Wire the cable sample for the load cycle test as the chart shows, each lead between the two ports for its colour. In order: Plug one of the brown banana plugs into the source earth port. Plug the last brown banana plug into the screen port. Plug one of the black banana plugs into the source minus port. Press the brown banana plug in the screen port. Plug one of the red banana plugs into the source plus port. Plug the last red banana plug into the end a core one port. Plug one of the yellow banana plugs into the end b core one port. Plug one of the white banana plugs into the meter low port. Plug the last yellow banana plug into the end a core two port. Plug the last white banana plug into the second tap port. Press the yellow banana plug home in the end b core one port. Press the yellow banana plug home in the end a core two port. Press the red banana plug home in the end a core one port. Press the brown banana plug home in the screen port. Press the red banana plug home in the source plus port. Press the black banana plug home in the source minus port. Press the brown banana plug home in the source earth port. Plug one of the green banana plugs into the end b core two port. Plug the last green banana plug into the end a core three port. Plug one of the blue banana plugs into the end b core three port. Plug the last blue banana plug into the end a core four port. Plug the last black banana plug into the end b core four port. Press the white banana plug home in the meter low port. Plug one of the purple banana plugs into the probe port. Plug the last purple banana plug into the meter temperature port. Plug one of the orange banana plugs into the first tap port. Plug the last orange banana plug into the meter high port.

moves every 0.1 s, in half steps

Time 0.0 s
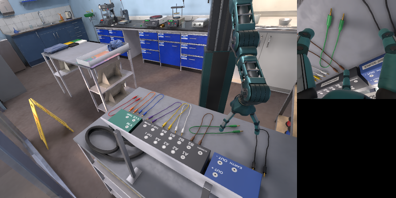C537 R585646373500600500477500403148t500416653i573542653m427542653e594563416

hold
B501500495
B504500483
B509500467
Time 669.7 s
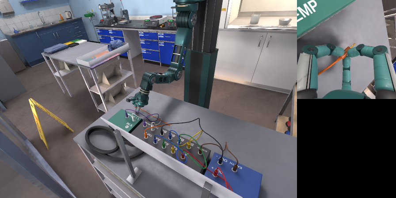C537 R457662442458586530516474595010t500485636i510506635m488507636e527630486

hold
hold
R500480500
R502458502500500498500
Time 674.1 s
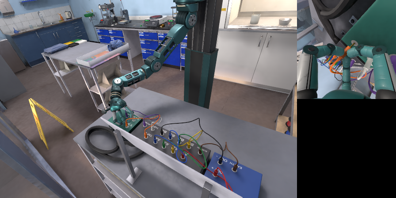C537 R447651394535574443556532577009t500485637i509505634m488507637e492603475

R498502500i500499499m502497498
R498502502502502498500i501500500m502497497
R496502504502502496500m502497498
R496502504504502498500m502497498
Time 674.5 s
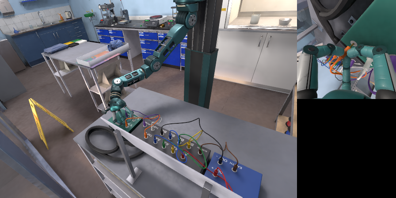C537 R447651394536574444557530576009t500485636i509505634m488507637e491602475

R496502506508500503500m502497498
R498502506512498505500m502497498
R498502506513496507500i500500501m502497498
R498502504515498509500m502497498
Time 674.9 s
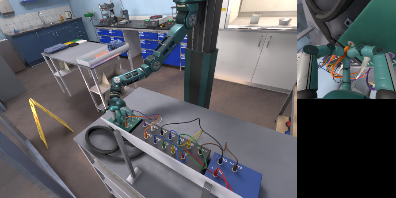C537 R446651396533580451555526580010t500485637i510506635m488507637e491601474

R498502504517500509500m502497498
R500502504517500509500m502497498
R500500502517500509500m502497498
R500500500517500509500m502497498
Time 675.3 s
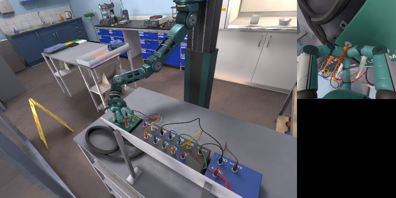C537 R445651397528588462553519582010t500485637i510506635m488507637e493601472

R498500498517500509500m502497498
Rm502497498
Rm502497498
R500502502m502497498
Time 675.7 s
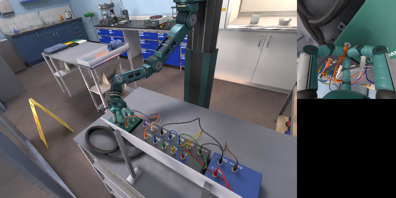C537 R445651397525591467553516583010t500485637i510506635m488507637e493600469

Rm502497498
Rm502497499
Rm502497499
Rt500502499m502498499
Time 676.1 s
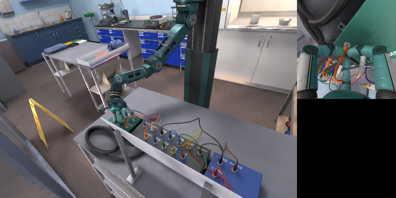C537 R445651397525591467553516583010t500485637i510506635m488507637e493601470

Rt500501500m501499500
Rt500499500m499500500
Rt500498500i501501500m499501500
Rt500498500i502501500m498501500
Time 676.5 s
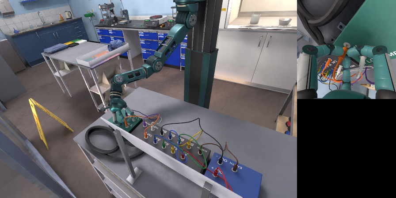C537 R445652397525591467553516583012t500484637i510506635m487508637e493601470

Rt500497500i503502500m497502500
Rt500496500i505503501m496502500
Rt500498500i505503501
hold
